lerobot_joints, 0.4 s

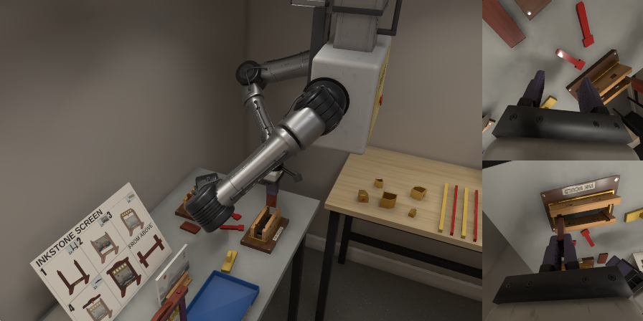R joints 75 1 -132 119 52 -63 -43, 221 15 167, 0 3 -100, 6 100 3, 9. L joints 46 44 -91 103 62 -50 12, 380 148 116, -2 -37 -93, -74 -62 26, 58. Torso joints 560. Base. Camera -161 1259 1114, 32 -78 -53, -93 -38 0
{"right_j1.pos": 74.8, "right_j2.pos": 0.6, "right_j3.pos": -131.7, "right_j4.pos": 118.8, "right_j5.pos": 52.1, "right_j6.pos": -62.7, "right_j7.pos": -43.3, "right_grip.pos": 9, "left_j1.pos": 45.7, "left_j2.pos": 44.5, "left_j3.pos": -90.6, "left_j4.pos": 103.3, "left_j5.pos": 62.4, "left_j6.pos": -49.5, "left_j7.pos": 12.2, "left_grip.pos": 61, "t1.pos": 559.9, "forward.pos": 0.0, "left.pos": 0.0, "turn_left.pos": 0.0}

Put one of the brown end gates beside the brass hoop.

{"right_j1.pos": 72.9, "right_j2.pos": 0.9, "right_j3.pos": -131.3, "right_j4.pos": 117.2, "right_j5.pos": 52.4, "right_j6.pos": -64.5, "right_j7.pos": -45.0, "right_grip.pos": 0, "left_j1.pos": 47.4, "left_j2.pos": 31.2, "left_j3.pos": -87.3, "left_j4.pos": 80.2, "left_j5.pos": 59.8, "left_j6.pos": -61.0, "left_j7.pos": 34.9, "left_grip.pos": 61, "t1.pos": 559.3, "forward.pos": 0.0, "left.pos": 0.1, "turn_left.pos": 0.0}
